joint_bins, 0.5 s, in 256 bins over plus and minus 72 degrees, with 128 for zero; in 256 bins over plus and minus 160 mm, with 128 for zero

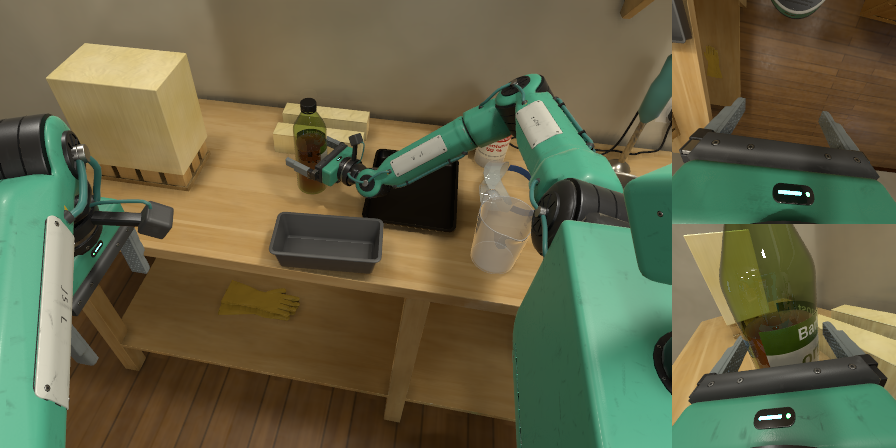R joints 14 80 -52 89 -54 -49 -35, 582 -705 112, 91 -42 0, -42 -91 0, 110. L joints 112 11 -89 73 -71 100 -116, 618 -16 435, 0 0 -100, 0 100 0, 110. Torso joints 764. Camera 313 222 893, 14 -66 -74, -98 -20 -1

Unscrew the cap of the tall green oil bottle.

128 128 128 128 128 128 128 163 128 128 128 128 128 128 128 255 128
